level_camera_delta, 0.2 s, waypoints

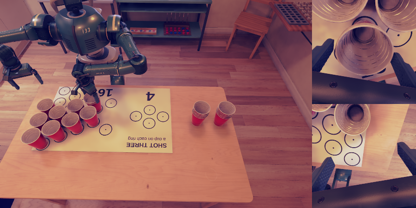R -683 724 649, 0 100 0, -94 0 -33, 110. L -382 839 654, 0 100 0, -81 0 59, 100. Base. Camera 975, 1 81 58, 100 -1 0

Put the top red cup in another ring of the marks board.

R500500500500500500500 L500500500500500500496
